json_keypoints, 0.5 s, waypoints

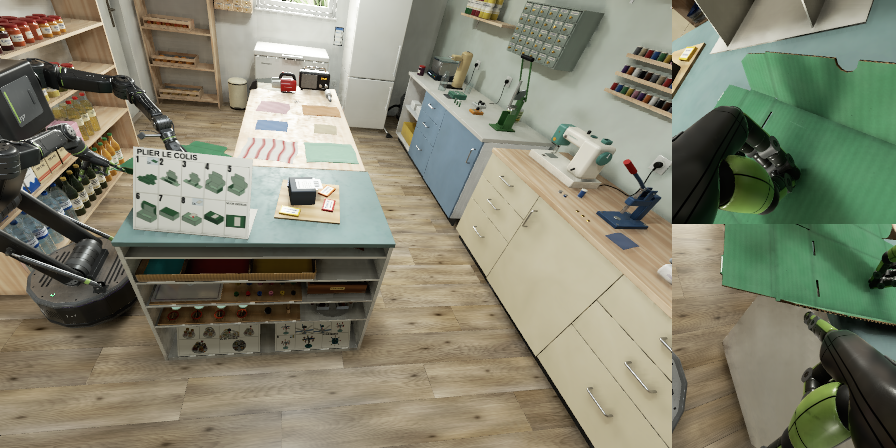R 306 -119 904, -20 -15 -97, 77 59 -25, 90, tips 15 -12 123, 27 146 94, 6 40 64, -10 38 59, -21 37 54. L 593 -8 877, 1 0 -100, -62 79 -1, 0, tips 13 -46 122, 21 -49 125, 5 -49 125, -13 -51 121, -27 -53 109. Base. Camera 1001 -1382 1701, 21 75 -63, 98 -17 12
{"right": {"points": [330.4, -100.6, 1019.6, 263.8, -151.6, 917.6, 348.5, -86.6, 889.5], "thumb": [15.0, -12.3, 123.0], "index": [27.1, 145.9, 94.2], "middle": [5.6, 40.4, 64.3], "ring": [-10.0, 37.8, 58.7], "little": [-21.1, 37.5, 54.4]}, "left": {"points": [591.5, -8.0, 996.8, 586.6, -0.6, 876.7, 599.0, -16.3, 876.9], "thumb": [13.2, -45.8, 122.4], "index": [20.9, -49.0, 124.9], "middle": [4.8, -49.4, 124.8], "ring": [-12.9, -51.3, 121.2], "little": [-27.2, -53.0, 109.4]}, "base": [0.0, 0.0, 0.000]}

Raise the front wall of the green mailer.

{"right": {"points": [372.8, -117.1, 1015.8, 306.1, -168.0, 913.8, 390.9, -103.0, 885.6], "thumb": [14.9, -11.9, 123.1], "index": [27.1, 145.6, 94.5], "middle": [5.6, 40.5, 64.3], "ring": [-10.2, 37.8, 58.8], "little": [-20.6, 37.6, 54.3]}, "left": {"points": [595.3, 3.4, 997.4, 589.9, 11.8, 877.3, 601.8, -4.9, 877.4], "thumb": [19.3, -72.3, 107.9], "index": [19.2, -32.8, 116.9], "middle": [4.9, -41.6, 120.8], "ring": [-12.9, -51.6, 121.6], "little": [-27.9, -53.4, 109.3]}, "base": [0.0, 0.3, 0.000]}
